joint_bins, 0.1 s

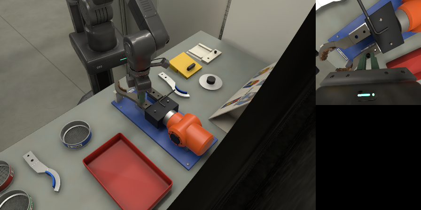R joints -4 38 89 0 52 106, 547 -33 104, 0 0 -100, 98 -20 0, 12. Torso joints 436. Base. Camera 1059 -277 723, -55 34 -76, 51 86 2

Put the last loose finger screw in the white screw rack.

128 127 129 128 128 89 21 128 128 128 128
